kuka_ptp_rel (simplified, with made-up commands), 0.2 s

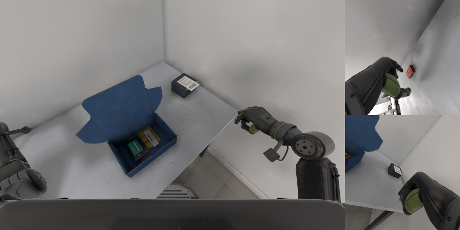R joints -18 26 24 137 59 -65 -20, 375 -262 962, 38 19 -91, 81 42 42, 0, tips 21 44 81, 17 48 124, 6 43 74, -10 40 66, -22 39 60. L joints 19 38 40 54 -35 -64 6, 254 805 842, -63 33 -71, -47 -88 0, 35, tips 15 -13 124, 15 -81 125, 6 -44 75, -10 -40 66, -21 -39 60. Torso joints 461. Base. Head 0 55. Camera 93 1 1419, 57 0 -82, 0 -100 0

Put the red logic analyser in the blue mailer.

L: PTP_REL {A1 5.23, A2 3.50, A3 -2.79, A4 -11.61, A5 -1.96, A6 5.44, A7 3.67}
L: GRIP(34.9)
